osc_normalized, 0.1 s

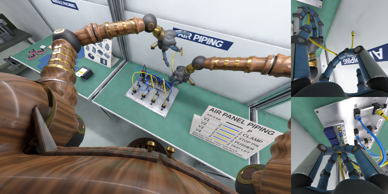R 698 -69 206, 20 37 -91, -29 91 31, 10, tips 0 -14 178, 15 0 178, 1 15 177, -15 -1 177. L 781 -41 429, 33 -68 -66, 69 65 -32, 0, tips 0 8 163, 116 0 177, -1 -9 163, -115 0 177. Base. Camera 104 17 872, 49 13 -86, 25 -97 0

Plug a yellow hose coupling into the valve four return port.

[0.003, 0.008, -0.087, -0.016, 0.009, -0.032, 1.00, 0.000, 0.000, 0.000, 0.000, 0.000, 0.000, 0.000, 0.000, 0.000, 0.000, 0.000, 0.000, 0.006, 0.016, -0.097, -0.005, -0.039, -0.106, 1.00, 0.000, 0.000, 0.000, 0.000, 0.000, 0.000, 0.000, 0.000, 0.000, 0.000, 0.000, 0.000, 0.000, 0.000, 0.000]
